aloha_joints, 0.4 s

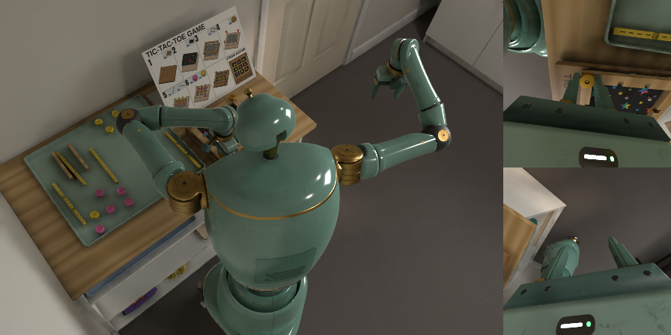R joints 82 88 -39 103 -154 160 -44, 405 -510 204, 0 0 -100, -17 -99 0, 75. L joints 104 30 -88 134 126 -112 -107, 357 85 59, -1 0 -100, 93 38 0, 27. Torso joints 191. Base. Camera -499 257 1386, 50 -17 -85, -23 -97 5
[1.810, 0.518, -1.544, 2.341, 2.202, -1.952, -1.866, 0.24, 1.437, 1.538, -0.680, 1.803, -2.695, 2.790, -0.775, 0.68, 0.191, 0.000, 0.000, 0.000]

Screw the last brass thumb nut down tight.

[1.732, 0.509, -1.469, 2.340, 2.239, -2.068, -2.351, 0.21, 1.437, 1.538, -0.680, 1.802, -2.694, 2.789, -0.775, 0.68, 0.191, 0.000, 0.000, 0.000]
